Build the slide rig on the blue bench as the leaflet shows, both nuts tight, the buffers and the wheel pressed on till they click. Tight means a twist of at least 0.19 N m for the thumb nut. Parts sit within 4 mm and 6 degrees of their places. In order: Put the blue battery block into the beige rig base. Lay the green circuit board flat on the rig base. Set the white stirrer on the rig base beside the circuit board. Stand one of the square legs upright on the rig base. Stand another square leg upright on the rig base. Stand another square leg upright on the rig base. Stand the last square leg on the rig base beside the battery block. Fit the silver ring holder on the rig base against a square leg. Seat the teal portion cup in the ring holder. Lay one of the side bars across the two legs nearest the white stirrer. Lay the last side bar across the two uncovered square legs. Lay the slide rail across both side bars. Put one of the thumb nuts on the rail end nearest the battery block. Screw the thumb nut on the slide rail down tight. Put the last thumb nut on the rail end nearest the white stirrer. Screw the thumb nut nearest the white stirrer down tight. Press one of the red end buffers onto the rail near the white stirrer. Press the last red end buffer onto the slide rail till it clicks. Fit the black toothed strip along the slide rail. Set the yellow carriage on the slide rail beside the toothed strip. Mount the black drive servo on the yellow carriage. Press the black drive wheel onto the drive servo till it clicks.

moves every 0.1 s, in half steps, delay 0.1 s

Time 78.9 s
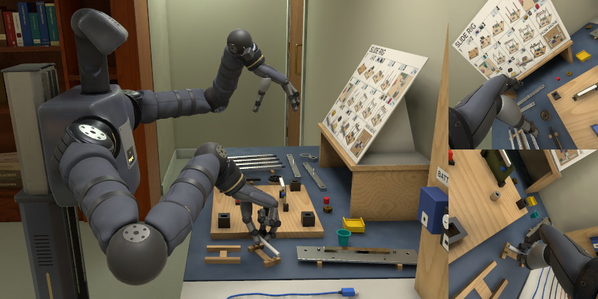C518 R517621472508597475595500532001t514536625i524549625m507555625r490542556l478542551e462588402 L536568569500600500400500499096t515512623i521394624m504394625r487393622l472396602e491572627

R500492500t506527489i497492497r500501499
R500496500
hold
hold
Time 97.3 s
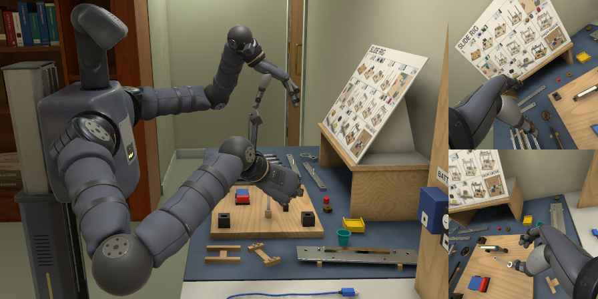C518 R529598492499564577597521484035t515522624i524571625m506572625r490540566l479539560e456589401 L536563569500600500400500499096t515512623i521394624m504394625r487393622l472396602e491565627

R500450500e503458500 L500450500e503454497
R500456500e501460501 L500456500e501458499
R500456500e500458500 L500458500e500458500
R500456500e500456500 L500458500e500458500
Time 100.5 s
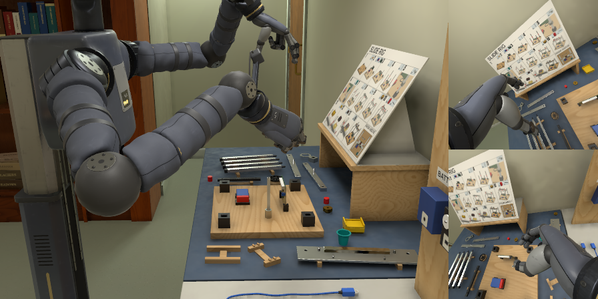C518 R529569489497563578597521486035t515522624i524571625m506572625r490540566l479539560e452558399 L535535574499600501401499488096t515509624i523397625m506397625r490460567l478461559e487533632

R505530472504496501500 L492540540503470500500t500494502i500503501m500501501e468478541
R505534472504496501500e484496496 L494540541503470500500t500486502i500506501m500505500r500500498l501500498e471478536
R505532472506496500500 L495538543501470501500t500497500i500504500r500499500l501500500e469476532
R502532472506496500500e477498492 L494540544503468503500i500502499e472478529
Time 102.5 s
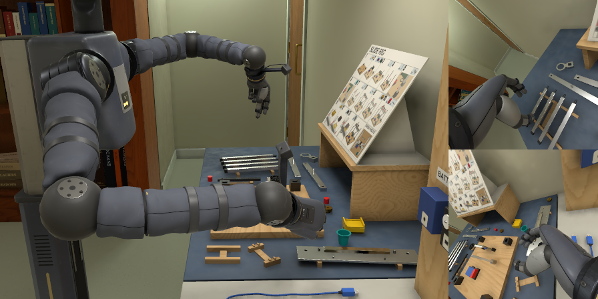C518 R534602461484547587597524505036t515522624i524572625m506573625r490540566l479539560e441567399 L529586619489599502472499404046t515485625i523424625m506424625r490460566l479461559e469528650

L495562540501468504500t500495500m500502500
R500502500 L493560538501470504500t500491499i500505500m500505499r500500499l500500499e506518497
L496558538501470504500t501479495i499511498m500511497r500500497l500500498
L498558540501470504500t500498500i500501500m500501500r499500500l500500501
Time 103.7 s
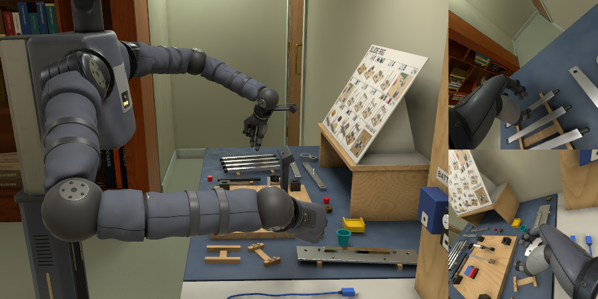C518 R534603460483547587597524506036t515522624i524572625m506573625r490540566l479539560e441568399 L526618635483599497514500401028t515474624i523432625m506431626r490460566l478461559e472541647

hold
hold
L500502497
L501508496i500499500m500501499
L503516494i500501500
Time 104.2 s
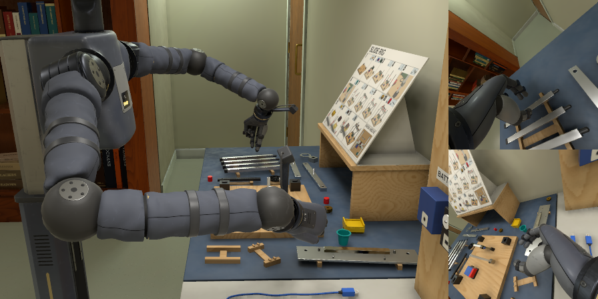C518 R534603460483547587597524506036t515522624i524572625m506573625r490540566l479539560e441568399 L526619634483599497514500401028t515474624i523432625m506431626r490460566l478461559e473542647

L504520493m500501500e511504489
L503524494
L503526497
L501524499500502500500
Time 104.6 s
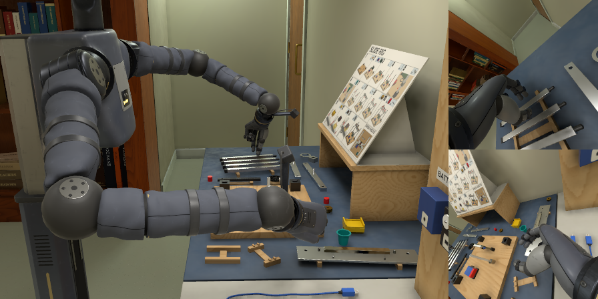C518 R534603460483547587597524506036t515522624i524572625m506573625r490540566l479539560e441567399 L527623633483599497514500401027t515474624i523433625m506433625r490460566l478461559e475544644

L500516500
L500512500
hold
L500502500
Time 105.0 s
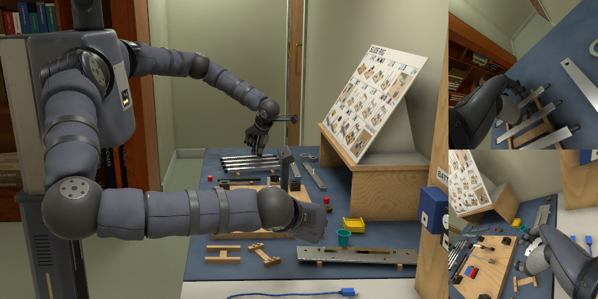C518 R534603460483547587597524506036t515522624i524572625m506573625r490540566l479539560e441567399 L527627633483599498513500401027t515474624i523433625m506433625r490460566l478461559e475545644

hold
hold
Lt500492500i500507500m500509500
Lt500495499i500503500m500502499
Lt501484496i499507498m500507497r500500498l501500499
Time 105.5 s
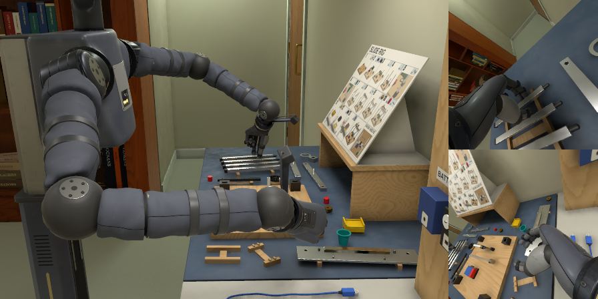C518 R534603460483547587597524506036t515522624i524572625m506573625r490540566l479539560e441567399 L527627633483599498513500401017t515469624i523437625m506438625r490460566l478461559e475545644

Lt500497500i500504500m500505500r500499500l501500500
Li501502501m500503501r500500501
Lt500495498i500502499m499502499r499500500
Lt503477490i498509496m499507495r500500497l500500498
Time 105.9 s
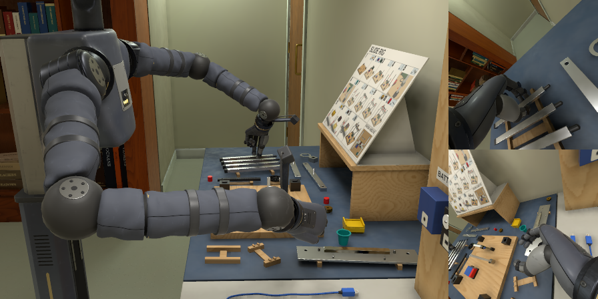C518 R534603460483547587597524506036t515522624i524572625m506573625r490540566l479539560e441567399 L527627633483599498513500401011t515466624i524440625m506440625r490460566l479461559e475545644

Lt505466482i497515493m499514492
Lt504469484r500500497l501500497
L500500500i498518493m499517492r500500497
Lr500500497l501500498
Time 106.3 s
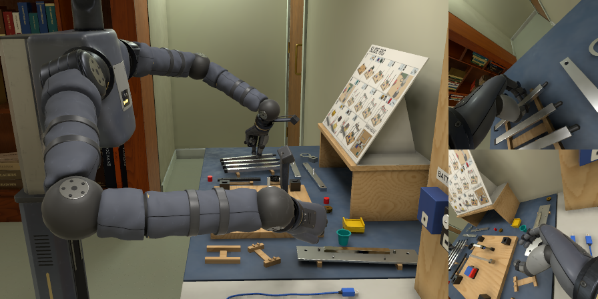C518 R534603460483547587597524506036t515522624i524572625m506573625r490540566l479539560e441567399 L527627633483599498513500401007t516462622i523440624m505440624r490460562l479461556e475545644

Lt504470484r500500497l500500498
Lt504469484r500500497l500500498
L500498500
L500494500r500499498l500499498
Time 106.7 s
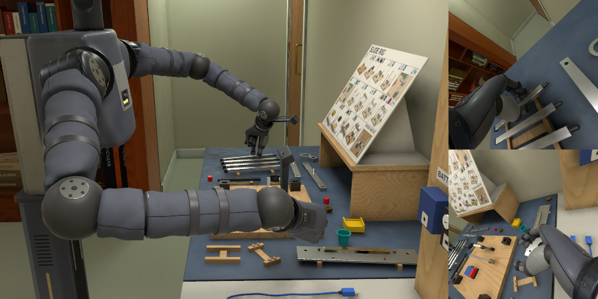C518 R534603460483547587597524506036t515522624i524572625m506573625r490540566l479539560e441567399 L527627633483599498513500401006t516462622i524440625m504441624r490460559l479461553e475545644

L500486500
L501480501
L500478500r499499499l500499499
L499476499
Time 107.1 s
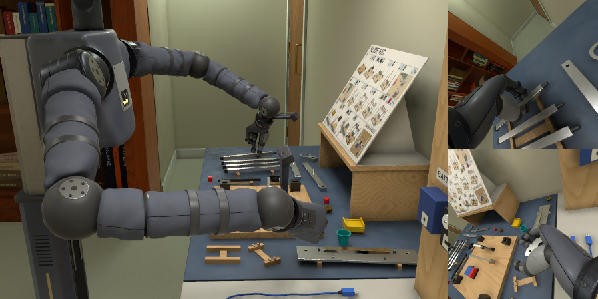C518 R534603460483547587597524506036t515522624i524572625m506573625r490540566l479539560e441567399 L528623633483599498513500401006t516462622i524440625m504441624r490459557l479459552e474544645

L499478499
L500482500t503469483r500498499l500499499
L500486500
L499490501
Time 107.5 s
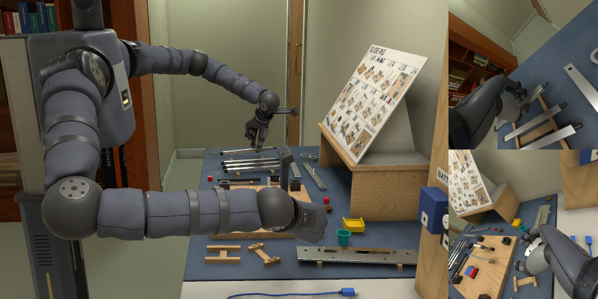C518 R534603460483547587597524506036t515522624i524572625m506573625r490540566l479539560e441567399 L528619633483599498513500401006t516462622i524440625m504441624r490457556l478458551e474542645

L499494501
hold
hold
Lt502469484m501517490
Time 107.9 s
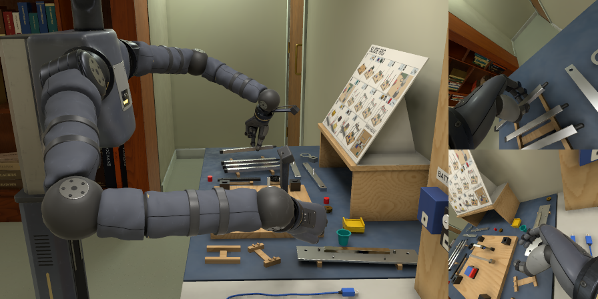C518 R534603460483547587597524506036t515522624i524572625m506573625r490540566l479539560e441567399 L527619633483599498513500401006t516462622i524440625m504441624r490457556l478458551e474542646

hold
L501490499499502499500
L501472496496504496500
L500452494494508492500i496518492m505517490e480472520
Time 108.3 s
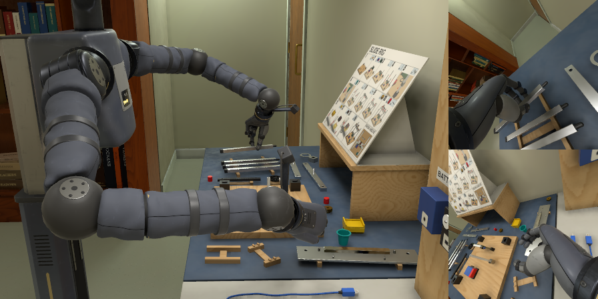C518 R534603460483547587597524506036t515522624i524572625m506573625r490540566l479539560e441567399 L528617633484599497512499401006t516462622i524440625m500442623r490457556l478458551e473541646

L500436494490512487500
L501434490487516485500
L504446484486518483500t501469484m500515492
L504460479486518480500
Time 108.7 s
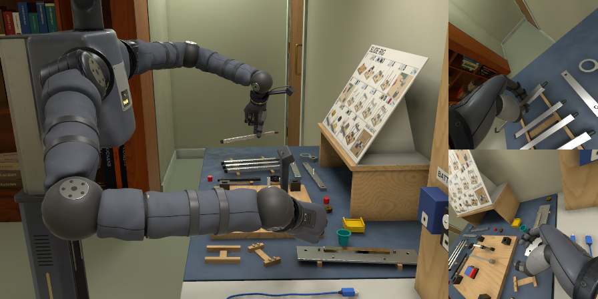C518 R534603460483547587597524506036t515522624i524572625m506573625r490540566l479539560e441567399 L528603630495599489500489401006t516462622i522441624m508442624r490457556l478458551e465535653

L507466473486518480500i499517493m498514493
L507468473484518482500
L507470476483520480500t503469484i498515494
L504470479483520480500t505470485i497514494m497516492
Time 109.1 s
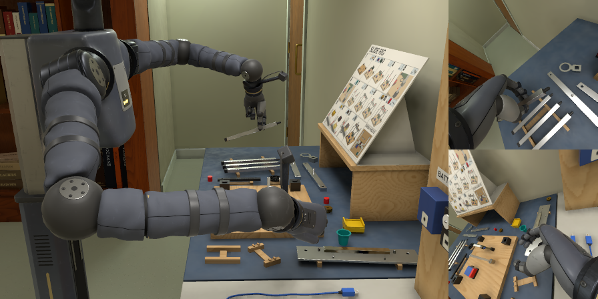C518 R534603460483547587597524506036t515522624i524572625m506573625r490540566l479539560e441567399 L530596624507597478483479404006t512462622i524442624m508440624r490457556l478458551e458533657

L503466477484518479500
L502466475486518480500t506471486i498513495
L505470472486520480500
L507472473483520480500
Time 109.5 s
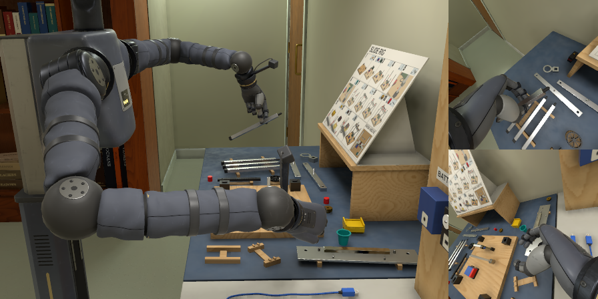C518 R534603460483547587597524506036t515522624i524572625m506573625r490540566l479539560e441567399 L532590619517593467468473409007t513462622i523442624m507440624r490457556l478458551e452532660

L505472477483518480500
L505472480484518479500
L507472479484520479500t506472486m498517491
L507470479484520482500
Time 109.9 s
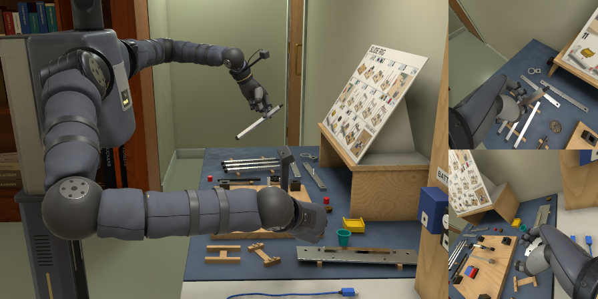C518 R534603460483547587597524506036t515522624i524572625m506573625r490540566l479539560e441567399 L534582613525584451449469420007t513462622i523441625m506440624r490457556l478458551e443532663

L507472479484518482500
L508474474484518479500i498514494
L508474472484520479500
L509478465483520480500
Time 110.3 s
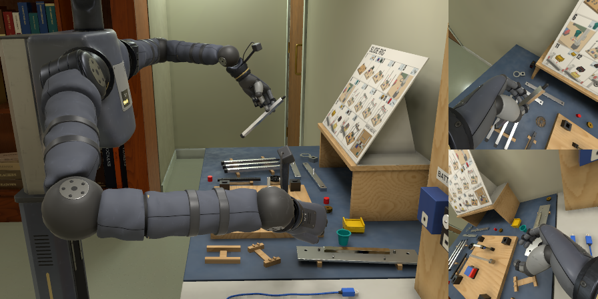C518 R534603460483547587597524506036t515522624i524572625m506573625r490540566l479539560e441567399 L535577607529575440435469431007t514462622i522441625m504441624r490457556l478458551e438532664

L509482456483518480500t505471485i498515494m501517491
L509488448486518480500
L509490448486520480500
L511490449484520479500m496515492
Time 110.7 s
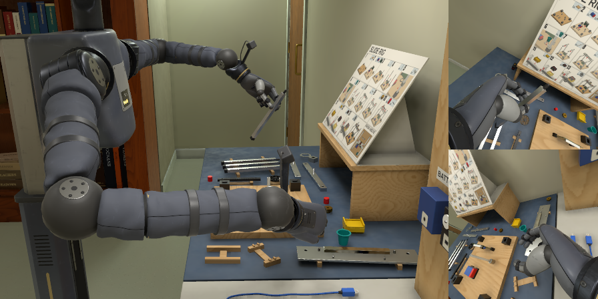C518 R534603460483547587597524506036t515522624i524572625m506573625r490540566l479539560e441567399 L538572595529561426420473447007t515462623i522441625m510441624r490457556l478458551e438533664

L513488449484518479500
L513488449483518480500e521502495
L511488449483518480500t504472486i499514494
L509488450486518480500
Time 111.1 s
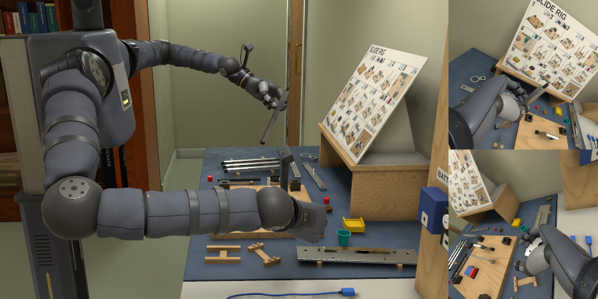C518 R534603460483547587597524506036t515522624i524572625m506573625r490540566l479539560e441567399 L541569584526547416410481462007t515462622i522441625m507441624r490457556l478458551e442534663

L508488449486520480500
L511486449484520479500
L512488447483518480500t505471485m498516491
L512488447484518482500
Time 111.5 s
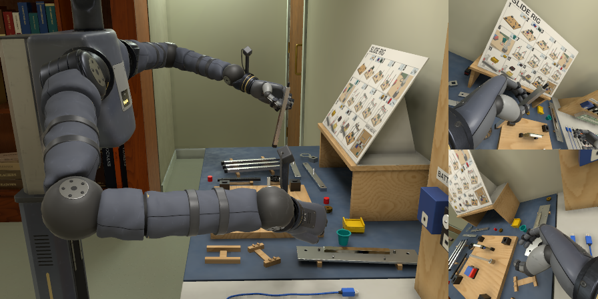C518 R534603460483547587597524506036t515522624i524572625m506573625r490540566l479539560e441567399 L543566572519533408403491477007t515462622i522441625m506441624r490457556l478458551e449537661

L512484447486518480500
L511482446486518480500t504470484i498515493m500516491
L509486445486516483500t504469483i498516493
L508492438490512487500
